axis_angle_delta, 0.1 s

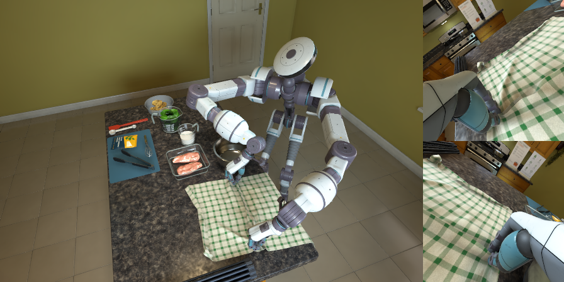R 717 -99 22, -1 1 -100, 62 -78 -1, 0, tips 20 49 153, 30 64 155, 6 63 154. L 1011 134 21, 0 0 -100, -62 79 0, 0, tips 21 -47 153, 31 -63 155, 5 -60 153. Camera 1636 254 1156, -67 -36 -65, -45 89 -3

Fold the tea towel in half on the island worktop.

right position: -0.1 0.2 0.0; rotation: -0.89 -0.45 0.00 1.0; gripper: 0.9; thumb: 0.1 -1.0 0.0; index: 0.0 1.2 0.0; middle: -0.1 1.5 0.1
left position: 0.1 0.0 -0.5; rotation: 0.95 0.20 0.24 0.1; thumb: 0.5 -3.8 -1.8; index: -0.3 2.7 -1.3; middle: 0.1 0.9 -0.6
